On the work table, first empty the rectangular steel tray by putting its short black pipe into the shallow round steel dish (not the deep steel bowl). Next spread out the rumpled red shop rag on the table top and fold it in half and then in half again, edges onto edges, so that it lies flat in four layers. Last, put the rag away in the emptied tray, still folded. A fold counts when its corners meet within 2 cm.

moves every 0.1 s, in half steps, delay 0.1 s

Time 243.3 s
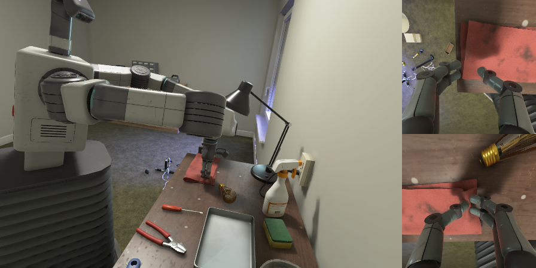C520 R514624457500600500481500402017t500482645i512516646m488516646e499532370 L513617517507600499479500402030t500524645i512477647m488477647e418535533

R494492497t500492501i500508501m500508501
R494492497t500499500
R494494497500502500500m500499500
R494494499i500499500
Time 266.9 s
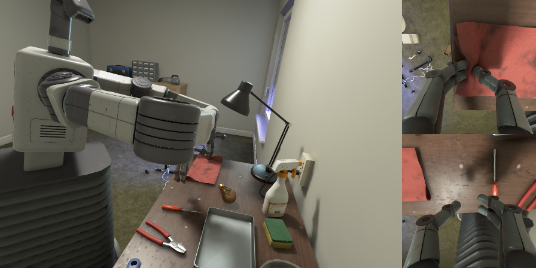C520 R490609427501600500479500402030t500476646i512523647m488523646e485530335 L519629516505600499479500402009t500516646i512491647m488489647e424548519

Li500506500
Li500507499m500506500
Li500508498m500507499
Lm500507499
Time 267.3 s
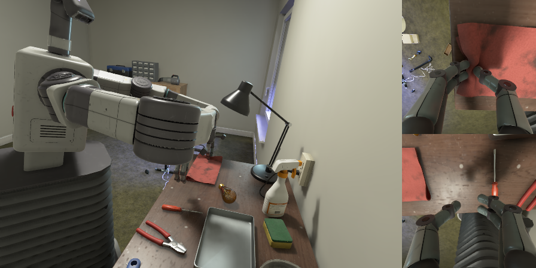C520 R490609427501600500479500402030t500476646i512523647m488523646e485530335 L519629517505600499479500402006t500517646i512494648m488493648e424548519

Lt500493497i500507497m500506497
Lt500481492i500515493m500514493
Lt500471485i500523487m500521488
Lt500469483i500524486m500522487
hold
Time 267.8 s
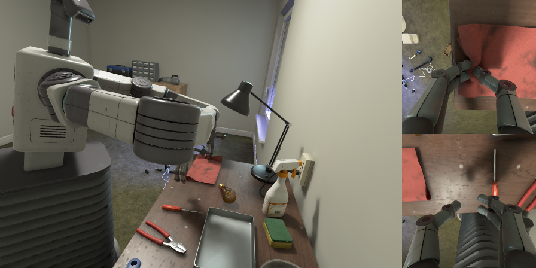C520 R490609426501600500479500402030t500476646i512523647m488523646e484530335 L519629516505600499479500402001t500515645i512497647m488496646e424548519

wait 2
L492492497
L491482494500500498500
L492466490499500496500
L490448486499500494500
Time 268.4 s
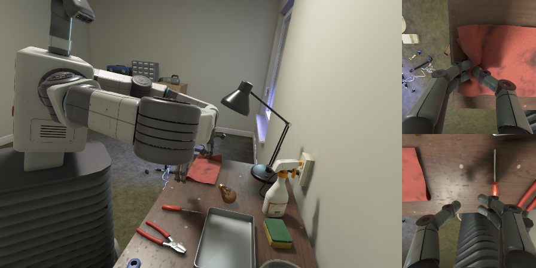C520 R490609427501600500479500402030t500476646i512523647m488523646e485530335 L518627516506600499479500402001t500515645i512497647m488496646e423546521

L488440478499500494500
L487440471499500494500
L485450459497500493500
L483456448497500491500e491460517
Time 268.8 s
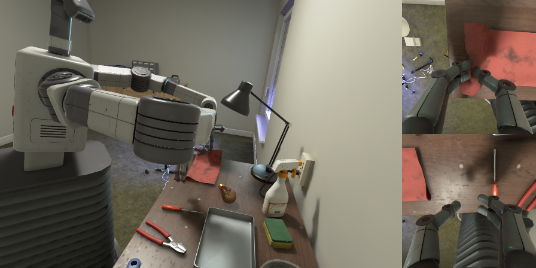C520 R490608427501600500479500402030t500476646i512523647m488523646e484530335 L517616510511599498479501402001t500515645i512497647m488496646e421536529

L482460442497500491500e494460509
L484464442497500491500
L486474453497500493500
L489482470499500496500
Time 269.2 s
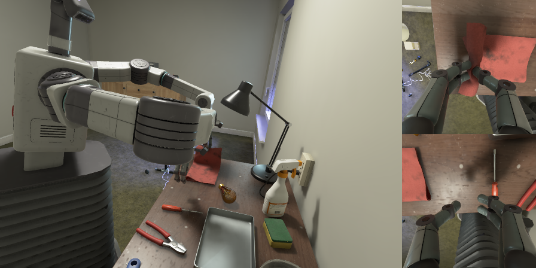C520 R490609426501600500479500402030t500476646i512523647m488523646e484530335 L514609498517598497479501402001t500515645i512497647m488496646e419527533

L492490486498500498500
hold
hold
L496496499
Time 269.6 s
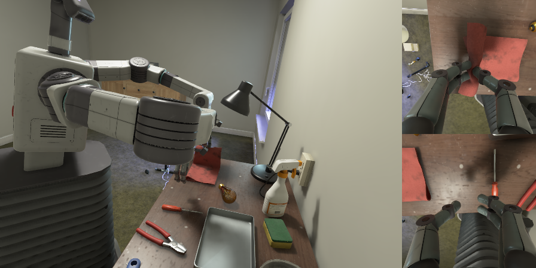C520 R490609427501600500479500402030t500476646i512523647m488523646e485530335 L514607496519598496479500402001t500515645i512497647m488496646e418525533

hold
hold
L498498500
L500498500
hold
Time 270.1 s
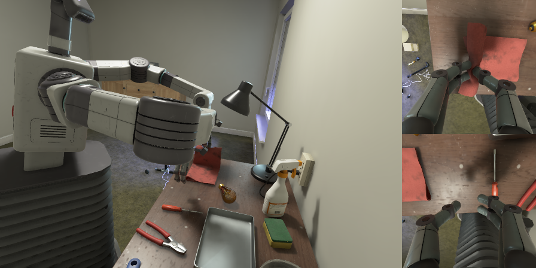C520 R490609426501600500479500402030t500476646i512523647m488523646e484530335 L514607496518598496479500402001t500515645i512497647m488496646e418525533

hold
hold
L494498489
L491502472
L486508449
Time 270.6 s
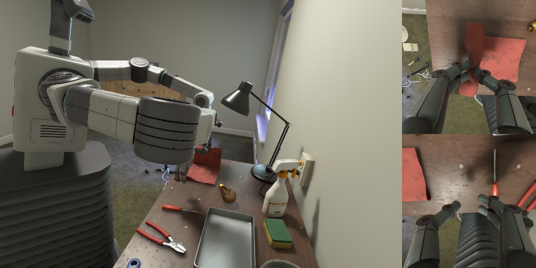C520 R490609427501600500479500402030t500476646i512523647m488523646e484530335 L513607494518598496479500402001t500515645i512497647m488496646e418526533

L485516434502500502500
L482526426501500504500
L484532426501500504500
L487534437501500506500
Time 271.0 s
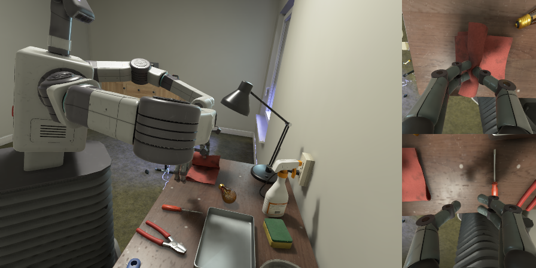C520 R490609426501600500479500402030t500476646i512523647m488523646e484530335 L511612480516599497479500402001t500515645i512497647m488496646e421526527

L488534449501500508500
L490532462502500511500
L491528468503500509500
L494520477501500506500
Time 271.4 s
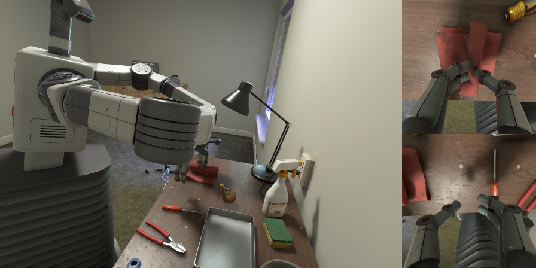C520 R490609427501600500479500402030t500476646i512523647m488523646e485530335 L509620470510600498479500402001t500515645i512497647m488496646e425532518

L494514485501500504500
hold
L496500499
hold
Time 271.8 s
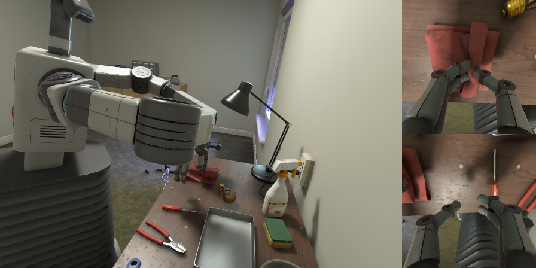C520 R490609426501600500479500402030t500476646i512523647m488523646e485530335 L509623467507600499479500402001t500515645i512497647m488496646e427535513

hold
hold
L499490508498500498500
L501482520499500496500
L503470539497500493500
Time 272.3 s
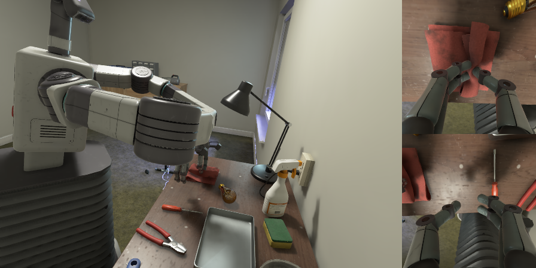C520 R490609426501600500479500402030t500476646i512523647m488523646e485530335 L509622468508600498479500402001t500515645i512497647m488496646e426535514

L505464554498500489500
L507460564498500489500
L509462566497500491500
L510466571499498494500
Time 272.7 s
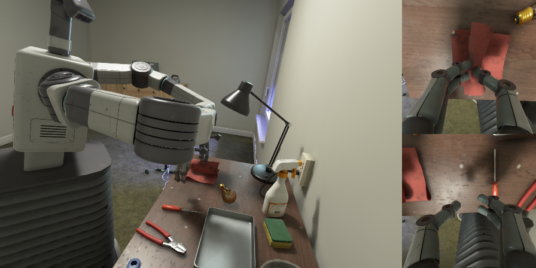C520 R490609427501600500479500402030t500476646i512523647m488523646e485530335 L511615480514599497479500402001t500515645i512497647m488496646e423530523

L510472569499500496500
L511474567499500496500
L507478554
L499484518500500498500
